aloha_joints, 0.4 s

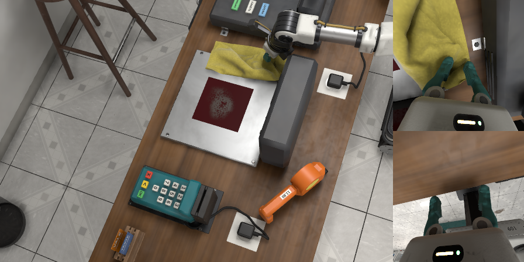R joints -32 20 2 104 -1 55 35, 399 46 58, 1 0 -100, 0 -100 0, 72. L joints 36 78 70 33 120 -76 -35, 653 355 32, 25 -10 -96, -47 -88 -3, 20. Torso joints 610. Camera 437 1037 1256, 26 -29 -92, -92 -36 -14
[0.632, 1.355, 1.223, 0.570, 2.102, -1.329, -0.606, 0.28, -0.551, 0.352, 0.042, 1.822, -0.022, 0.960, 0.603, 1.00, 0.610]

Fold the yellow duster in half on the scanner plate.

[0.635, 1.359, 1.208, 0.588, 2.087, -1.337, -0.625, 0.34, -0.551, 0.353, 0.042, 1.822, -0.022, 0.960, 0.603, 1.00, 0.610]
